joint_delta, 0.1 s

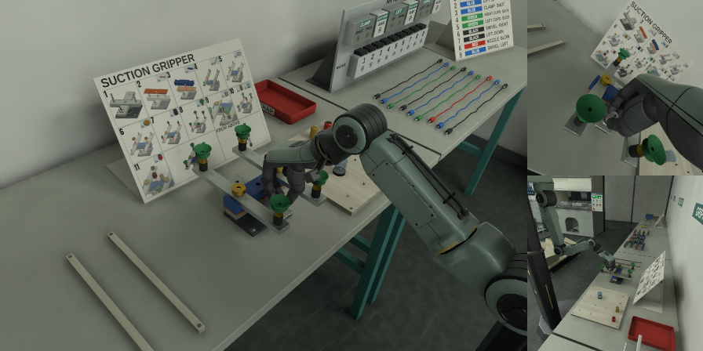R joints 66 1 115 0 -78 0, 304 -446 85, 2 -3 -100, 41 -91 3, 8, tips 19 43 148, 30 69 150, 8 70 149, -14 51 67. Torso joints 749. Base. Camera 611 143 669, -32 -71 -62, -93 36 6

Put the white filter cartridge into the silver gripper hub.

R500498492500511500492t500508498i499495498m500497499r500500500 B500500500
